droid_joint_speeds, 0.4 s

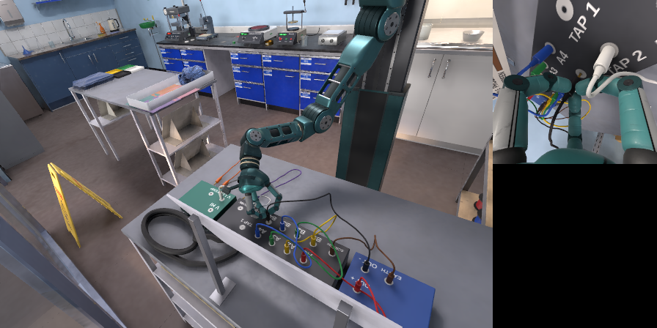R joints 26 35 65 51 -64 153, 634 -93 903, 20 50 -84, -97 -1 -24, 10, tips 0 -14 137, 9 5 134, -13 7 137. Torso joints 694. Base. Camera 1043 224 1503, -59 -54 -60, -59 79 -12

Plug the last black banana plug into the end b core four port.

[-0.12, 0.05, 0.09, -0.38, -0.11, 0.09, 1.00, 0.000, 0.000, 0.000, 0.000, 0.000, 0.000, 0.000, 0.000, 0.000, 0.000, 0.000, 0.000, 0.000]
